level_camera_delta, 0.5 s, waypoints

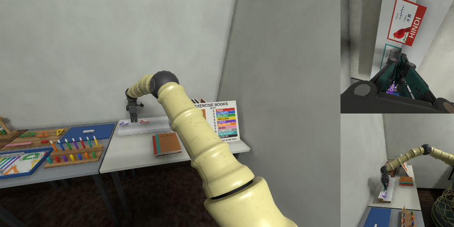R -295 515 848, -7 100 2, 17 3 -99, 0. Base. Head -29 28. Camera 606, 0 47 88, 100 0 0

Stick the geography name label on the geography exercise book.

R503470501498500513499 B500500500
